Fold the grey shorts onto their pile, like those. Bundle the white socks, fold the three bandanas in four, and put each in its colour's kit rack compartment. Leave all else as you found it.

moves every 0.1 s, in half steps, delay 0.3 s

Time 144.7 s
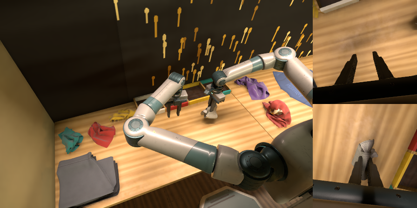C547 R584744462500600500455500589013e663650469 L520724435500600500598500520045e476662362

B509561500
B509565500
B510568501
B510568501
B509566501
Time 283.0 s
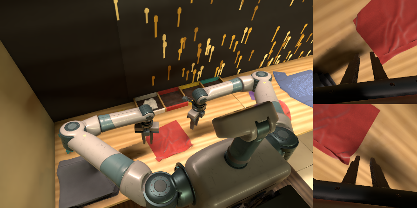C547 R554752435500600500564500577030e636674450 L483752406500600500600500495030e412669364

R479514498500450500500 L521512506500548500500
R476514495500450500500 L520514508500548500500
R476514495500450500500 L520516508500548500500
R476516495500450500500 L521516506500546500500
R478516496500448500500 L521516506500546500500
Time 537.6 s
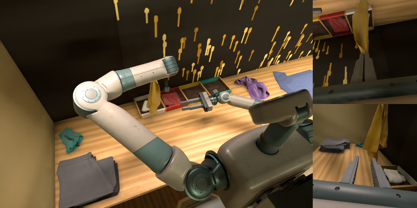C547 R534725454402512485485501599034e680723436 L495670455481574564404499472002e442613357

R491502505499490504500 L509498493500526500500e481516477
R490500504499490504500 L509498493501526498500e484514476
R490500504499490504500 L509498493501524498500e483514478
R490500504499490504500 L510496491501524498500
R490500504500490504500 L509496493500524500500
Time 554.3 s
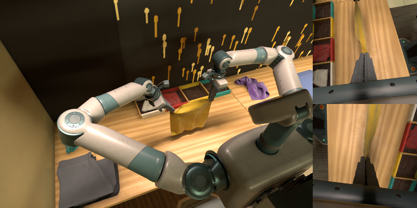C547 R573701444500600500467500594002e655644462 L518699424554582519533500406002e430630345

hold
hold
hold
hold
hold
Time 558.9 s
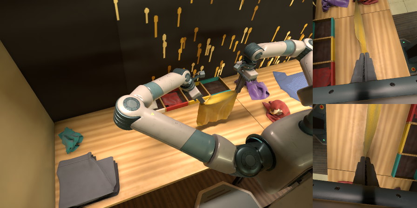C547 R616701460500600500467500594002e698644479 L561699440554582519533500406002e473631361

R515504491 L493498491504500489500
R512504492 L493498491504500491500
hold
L497498497501500496500
R507500499
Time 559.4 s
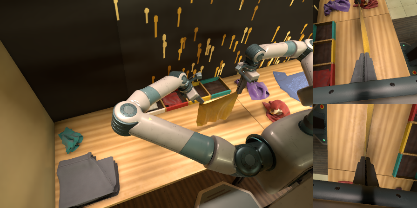C547 R618702459499600500467500594002e700645479 L560699439559578521533500406002e471634357

hold
hold
hold
hold
hold
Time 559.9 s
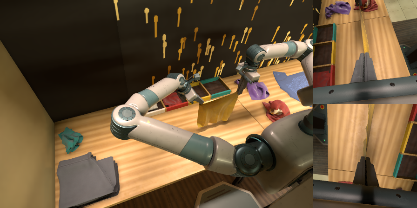C547 R618702459499600500467500594002e700645479 L560699439561576521533500405002e469637355

hold
hold
hold
hold
hold
hold
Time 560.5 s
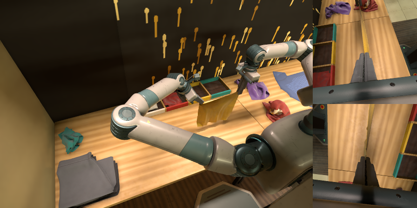C547 R618702459499600500467500594002e700645479 L560699439562576521533500405002e469637355

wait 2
R503504503 L500504500499500504500
R501508507 L499512504498500506500
R500518511501502496500 L498524510496500509500
R500526517 L497534518496500511500
R497532523 L495542524495500513500
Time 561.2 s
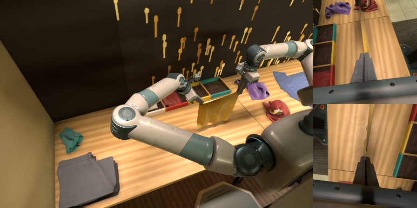C547 R618702459499600500467500594002e700645479 L560699439561576521533500405002e469637355

R495536528 L493546527496500511500e516494547
R493538534 L490546530498500510500
R491540537503500499500 L489544532
R490540541 L487542538
R488538545 L485540543
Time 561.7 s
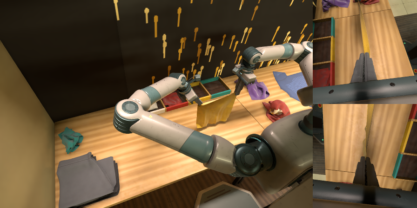C547 R617708463500600500468500595002e699648480 L559707443557580519532499405002e471637362

R488536547 L481538546
R488538547 L481536548
R488538547 L481536548
R488538545 L481536548e511522537
R488538545 L482538545e513520538
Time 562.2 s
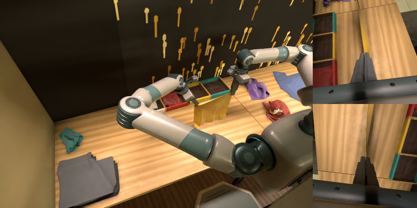C547 R614716472500600500467500595002e698654481 L556715452555581519532500405002e473641370

R488536545 L481538542
R489538543 L484538541499498502500
R489538543 L484538541
R490540541 L484540539
R491540544 L484542539
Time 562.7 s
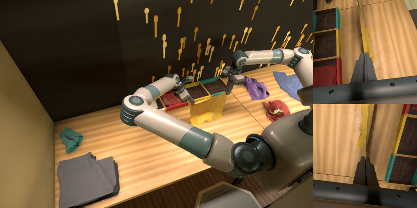C547 R611723480500600500467500595002e696658481 L553722460556581519532500405002e475644375

R492542542 L484542539
R492542540e482520501 L482542538
R492542540e478518502 L484544539
R493544538 L484544535e518528535
R495544535 L485544533
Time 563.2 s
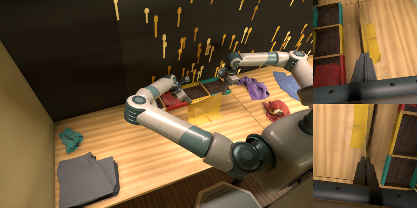C547 R608731488500600500467500595002e693663482 L551730468555581519532499405002e477650381

R494540530 L486540529
R496532526 L488534523
R498524521 L491526518
R501514513 L494516509
L497508503
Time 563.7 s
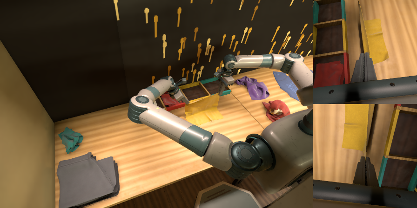C547 R606740495500600500467500595002e690666482 L548739475556581519532500405002e480656387

hold
hold
hold
hold
R503502497504502500500 L499502497505500504500
R502504494508502501500 L503504497508500507500
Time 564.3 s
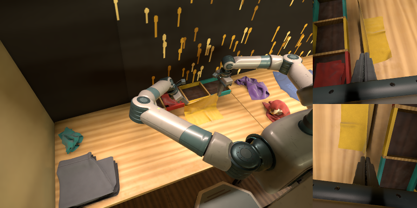C547 R605742497500600501467499595002e689668482 L548742477555581519533500405002e481659389

R503510488516500504500 L509510493515500510500
R504514484521500506500 L515514489520498515500
R507522477529500509500 L518520481526498517500e493474486
R509526471532500511500 L519522473530498516500e494466487
R512530464533500513500 L519526464533500515500e490476481
R516532459532500513500 L519528458533500513500e486492475
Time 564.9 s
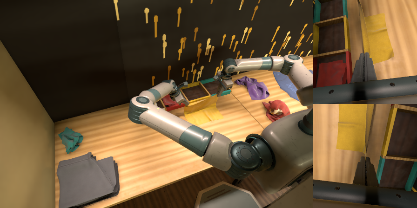C547 R605744496498600509468491594002e691669482 L549744476551582526533509406002e480658387

R516532459530500512500 L521530454532502511500e480520468
R516532461529500509500 L522530455529502509500e476552462
R513532462529500509500e508522497 L522534457529502509500e473584450
R512538460529498509500e503546493 L520536461529502509500
R512540460529498509500 L516542461530500510500
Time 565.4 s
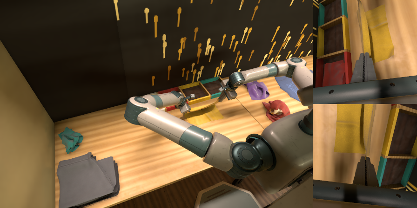C547 R608750489490595530470468590002e697673480 L552750470543579543531532410002e478653383

R514544460529500509500 L515542463531500508500
R515546463529500509500 L514544465531500508500
R514550465528500511500 L513546467530500510500
R513550467526500510500 L512548470529500509500
R512548470524500510500 L511546472525500508500
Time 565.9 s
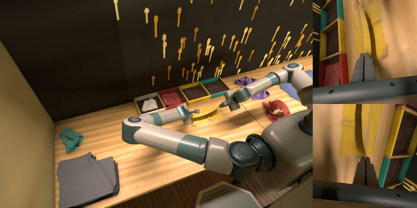C547 R610758482485586548472450582002e698682479 L556758462538572557528550418002e472673372

R510542474520500508500 L510540476521500506500
R509534478517500507500 L507534481517500505500
R507524483513500505500 L505524487513498505500
R506514491 L504514491
L502506494506500502500
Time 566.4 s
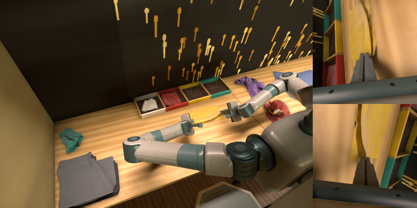C547 R612768476479576562476435571002e698697475 L558768456535563569524565428002e473695359

hold
hold
hold
hold
hold
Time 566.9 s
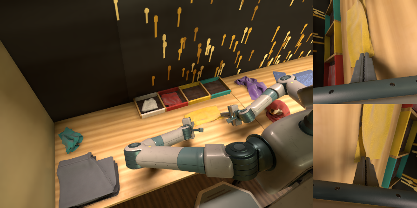C547 R613770475478573565477432569002e698700474 L558770455534561572523568431002e474699356

hold
L502498501
R502500501
hold
hold
R501498498
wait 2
L501500496
L504500491
L505502487
R501498498500500500515 L507502488500500500514
R499496502500500500512 L505500493500500500511
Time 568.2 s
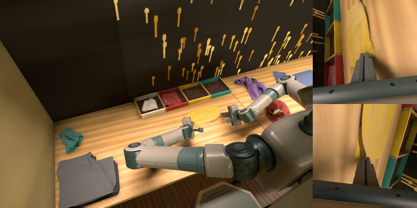C547 R613771475478573565477432569002e698700474 L558770455534561572523569431002e474699356

R498492506500500500519 L502496501500500500509
R498488510 L500492506
R498486510e497482507 L499492504
R502482501 L494486498
R504476489 L492478488
